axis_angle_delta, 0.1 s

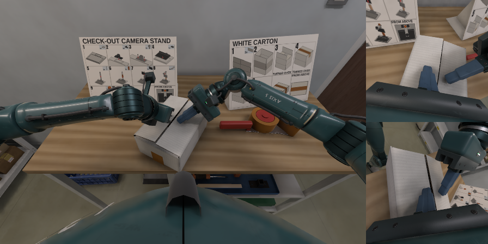R 462 7 978, -15 77 -62, 31 63 71, 0. L 490 61 980, 61 -28 -74, -43 -90 -1, 0. Base. Head 0 48. Camera 108 0 1357, 67 0 -74, 0 -100 0

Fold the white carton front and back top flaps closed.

right position: 0.0 0.2 -0.4; rotation: 0.95 -0.28 -0.15 0.1; gripper: 0.1
left position: -0.6 -0.1 -0.5; rotation: 0.03 0.49 -0.87 1.1; gripper: 0.1
base: 0.0 0.0 0.0
